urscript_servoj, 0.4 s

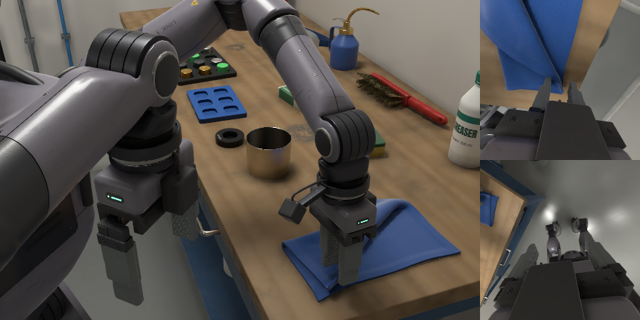R joints 114 3 -80 89 -66 101 -90, 339 34 1088, 0 0 -100, 0 -100 0, 94. L joints -50 140 36 99 118 -59 88, 472 276 922, 7 -5 -100, 76 -64 8, 35. Torso joints 330. Camera 604 -294 1464, -38 75 -53, 90 45 -2
servoj([1.9845, 0.0523, -1.3936, 1.5472, -1.1544, 1.7630, -1.5686]) # right
rq_move(0) # right
servoj([-0.8719, 2.4443, 0.6341, 1.7291, 2.0655, -1.0266, 1.5331]) # left
rq_move(159) # left
set_torso([0.330])

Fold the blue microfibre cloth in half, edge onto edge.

servoj([-0.9664, 2.5535, 0.7101, 1.5805, 2.1025, -1.0482, 1.5241]) # left
